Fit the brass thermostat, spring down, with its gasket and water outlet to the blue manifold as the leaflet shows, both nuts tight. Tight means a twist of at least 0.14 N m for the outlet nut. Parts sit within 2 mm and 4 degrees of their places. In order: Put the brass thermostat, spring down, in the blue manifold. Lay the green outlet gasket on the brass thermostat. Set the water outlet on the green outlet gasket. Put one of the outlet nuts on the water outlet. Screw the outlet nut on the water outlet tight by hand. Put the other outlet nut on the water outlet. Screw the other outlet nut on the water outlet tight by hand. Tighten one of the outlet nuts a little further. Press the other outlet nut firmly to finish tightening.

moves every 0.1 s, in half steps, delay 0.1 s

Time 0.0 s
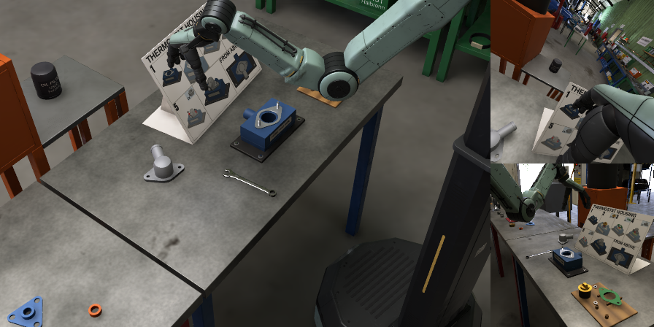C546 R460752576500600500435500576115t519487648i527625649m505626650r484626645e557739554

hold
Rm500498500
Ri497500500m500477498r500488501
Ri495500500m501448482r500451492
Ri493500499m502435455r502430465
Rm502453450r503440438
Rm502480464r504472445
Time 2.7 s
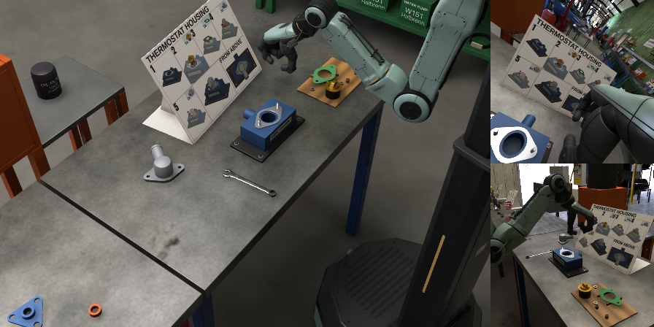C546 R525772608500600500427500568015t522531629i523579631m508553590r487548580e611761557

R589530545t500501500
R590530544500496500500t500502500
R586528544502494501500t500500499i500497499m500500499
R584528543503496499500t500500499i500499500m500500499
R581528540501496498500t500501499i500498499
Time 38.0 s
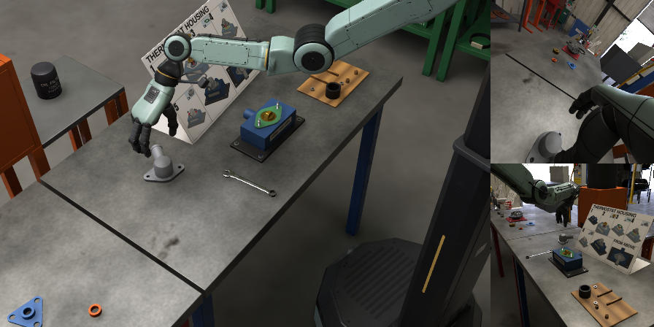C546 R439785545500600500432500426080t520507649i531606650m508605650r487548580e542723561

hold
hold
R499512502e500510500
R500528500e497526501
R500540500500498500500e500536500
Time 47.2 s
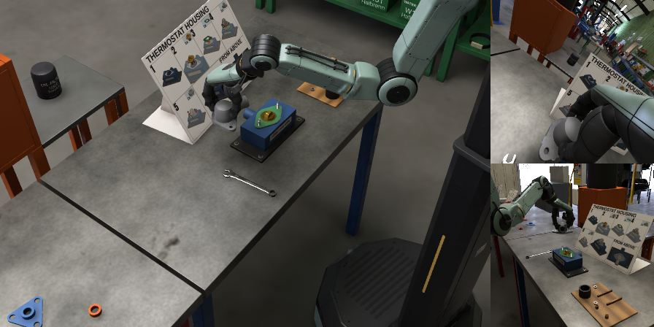C546 R485776566500600500424500565046t520522648i531587650m508586649r487552567e593742552

R531498515501536498500
R532498517501536498500
R529496518501536498500
R527498518501536498500
R527500518501536498500
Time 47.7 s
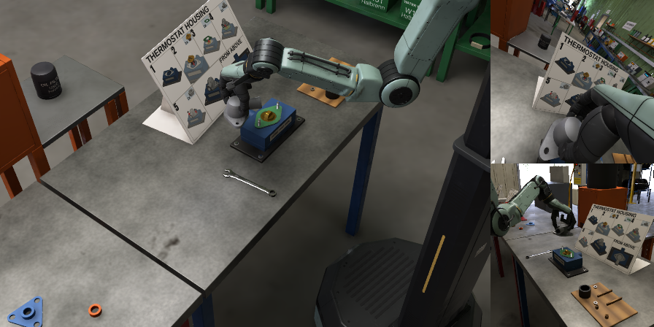C546 R494775572500600500455500589046t520522648i531587650m508586649r487552567e594742551

R527502518501536498500
R527500518501536498500
R527500520501536498500
R528498520501536498500
R529498518498536499500
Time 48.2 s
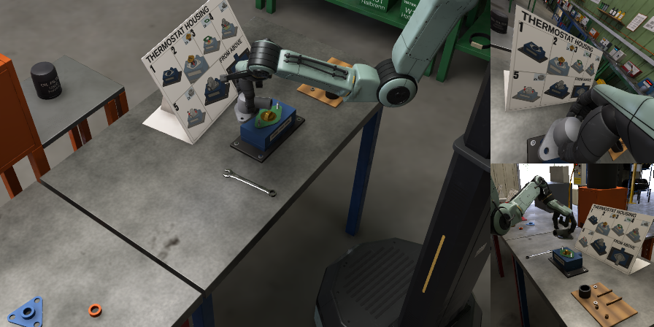C546 R501776577500600500489500599046t520522648i531587650m508586649r487552567e592741551

R529500518500536500500
R532502522501536498500
R540504529499530497500
R545508533499524497500
R542516528501514498500
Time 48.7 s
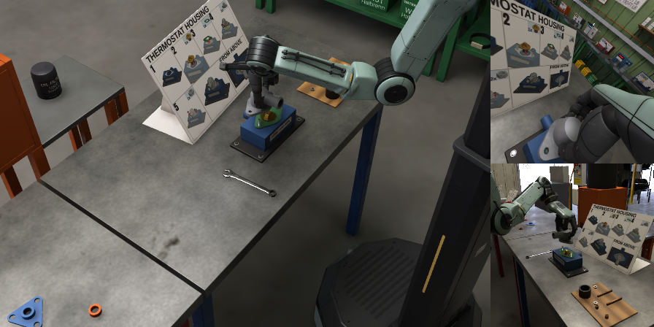C546 R511777584500600499520501598046t520522648i531587650m508586649r487552567e593742552

R532522522
R515520511
R504514502
R498508499
hold
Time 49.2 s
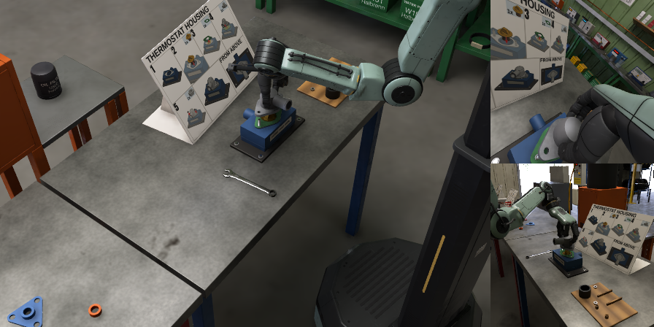C546 R516782587501600500521500598046t520522648i531587650m508586649r487552567e597743553

hold
hold
hold
hold
R501502498500498500500
R502506496501496498500
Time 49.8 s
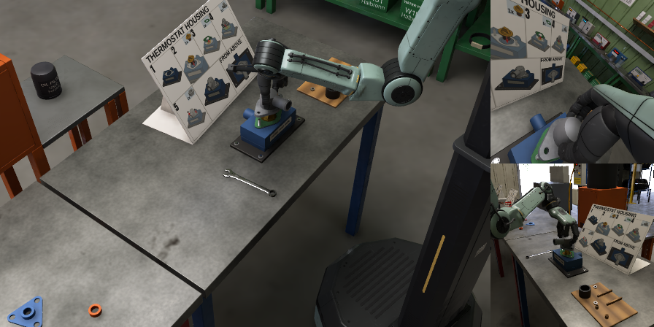C546 R515782587501600500521500598046t520522648i531587650m508586649r487552567e597743553

R502506496502496496500
R499504497
hold
hold
hold
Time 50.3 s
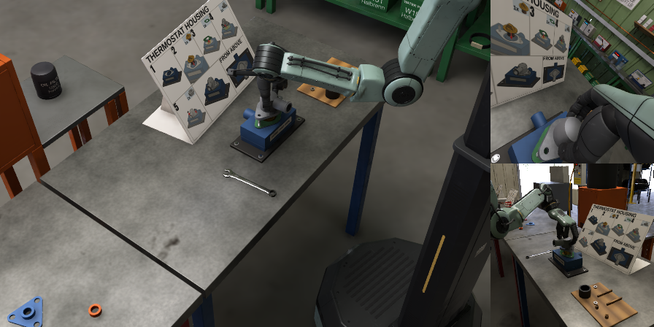C546 R515784586502600501519499598046t520522648i531587650m508586649r487552567e597743553

R503498499
R503502499
R500508500
R498510499
R500510500
R500508500498498499500
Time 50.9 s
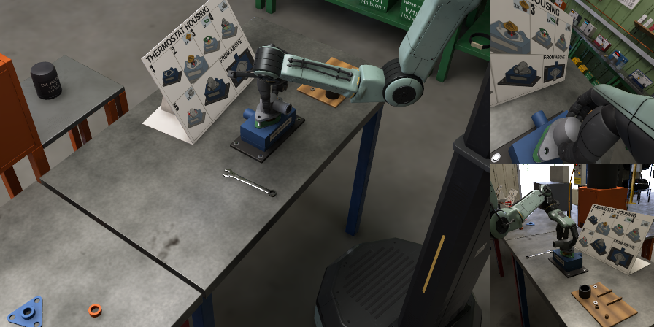C546 R515786586502600501519499598046t520522648i531587650m508586649r487552567e597743553

R500508500
R500508500500500500500
R500508500
R500508500
R500508500
